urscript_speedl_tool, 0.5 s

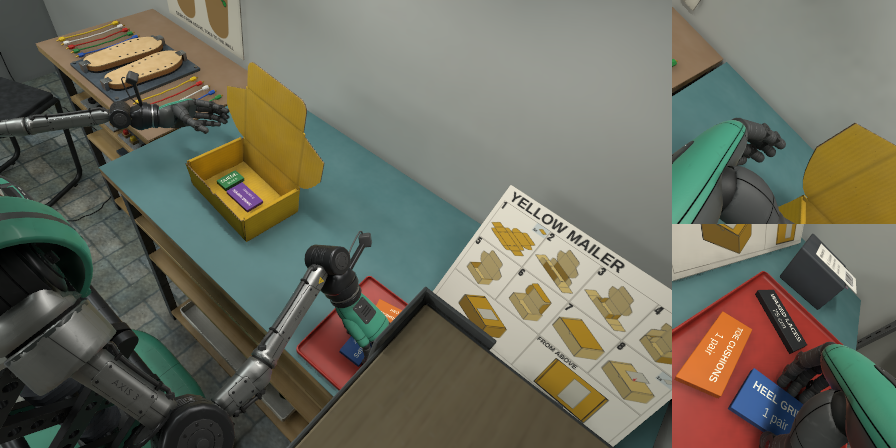R 137 808 380, -1 100 -2, 81 0 -58, 47, tips 15 14 125, 21 78 126, 4 75 126, -13 74 122, -28 74 109. L -244 717 921, 93 10 -34, -32 -15 -93, 88, tips 15 5 124, 21 -99 125, 4 -98 126, -13 -99 122, -28 -99 105. Base. Camera 826, 7 76 64, 100 -10 0

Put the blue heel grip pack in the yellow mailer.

speedl(in_tool([0.002, 0.000, -0.060, 0.00, 0.00, 0.00]), a=5) # right
rq_move(170) # right
set_thumb([0.000, 0.001, 0.000]) # right
set_index([0.000, -0.012, 0.000]) # right
set_middle([0.000, 0.005, 0.000]) # right
set_ring([0.000, 0.004, -0.002]) # right
set_little([0.000, -0.009, 0.000]) # right
speedl(in_tool([0.000, 0.000, 0.000, 0.00, 0.00, 0.00]), a=5) # left
rq_move(20) # left
set_thumb([0.000, 0.000, 0.000]) # left
set_index([0.000, 0.000, 0.000]) # left
set_middle([0.000, 0.000, 0.000]) # left
set_ring([0.000, 0.000, 0.000]) # left
set_little([0.000, 0.000, 0.000]) # left
set_base([0.000, 0.000, 0.000])
